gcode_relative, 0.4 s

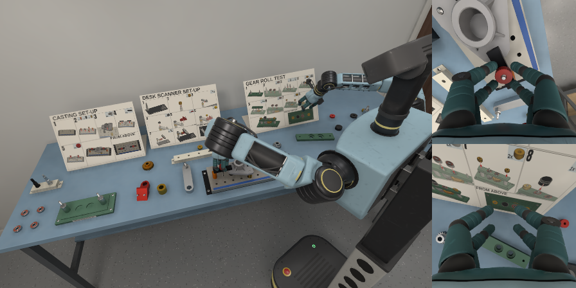R 520 -332 998, 48 -10 -87, -20 -98 0, 32, tips 19 -24 131, 19 24 131, -19 24 131, -19 -24 131. L 507 252 942, 0 0 -100, -64 77 0, 20, tips 18 18 131, 19 -18 131, -19 -18 131, -19 18 131. Base. Camera -106 648 1740, 63 -39 -67, -59 -81 -9

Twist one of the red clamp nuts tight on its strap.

T1 G91 G1 X0.0 Y0.0 Z0.0 A0.0 B0.0 C0.0 S32.6
T2 G91 G1 X0.0 Y0.0 Z0.0 A0.0 B0.0 C0.0 S0.0
T2 M100 (thumb) 0.0 -13.0 -1.0
T2 M100 (index) 0.0 11.9 -4.1
T2 M100 (middle) 0.0 10.5 -2.0
T2 M100 (ring) 0.0 -13.7 -3.7
